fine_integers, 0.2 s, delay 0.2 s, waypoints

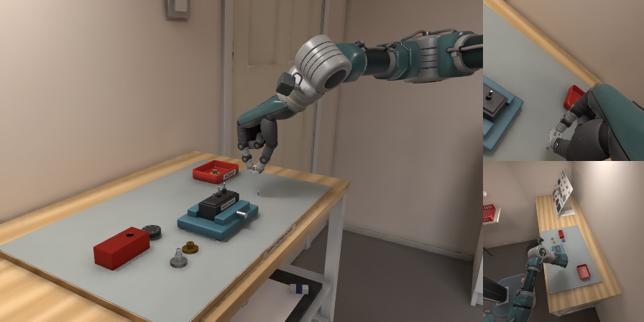R 555 -103 83, 5 0 -100, 100 -5 5, 0, tips 15 35 124, 16 55 125, 7 44 66, -10 42 59, -22 40 53. Base. Camera 240 559 318, 44 -85 -30, -88 -47 2
55533,-10340,8288,22470,21422,560,4,1513,3477,12411,1612,5542,12533,664,4420,6617,-985,4164,5897,-2165,4048,5337,0,0,0

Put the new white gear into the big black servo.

55771,-5891,10104,22457,21419,545,22,1510,3876,12301,1669,5058,12368,661,4439,6622,-985,4164,5974,-2142,4024,5393,-21,-39,0
